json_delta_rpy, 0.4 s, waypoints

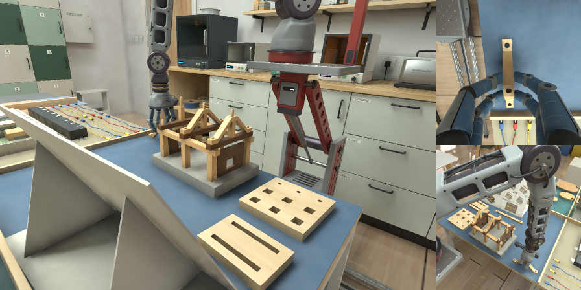R 532 -318 49, 0 0 -100, 100 5 0, 12, tips 18 -14 146, 18 14 147, -18 15 146, -18 -13 146. Base. Camera 1093 470 356, -70 -62 -36, -67 74 3

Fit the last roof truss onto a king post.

{"arm": {"position": {"x": 0.0, "y": -0.1, "z": 2.5}, "rotation": {"roll": 0.0, "pitch": 0.0, "yaw": 0.2}, "grip": 0.00, "thumb": {"thumb_x": 0.0, "thumb_y": 25.2, "thumb_z": -14.1}, "index": {"index_x": 0.0, "index_y": -37.1, "index_z": -23.1}, "middle": {"middle_x": 0.0, "middle_y": -35.1, "middle_z": -21.1}, "ring": {"ring_x": 0.0, "ring_y": 36.2, "ring_z": -22.1}}}
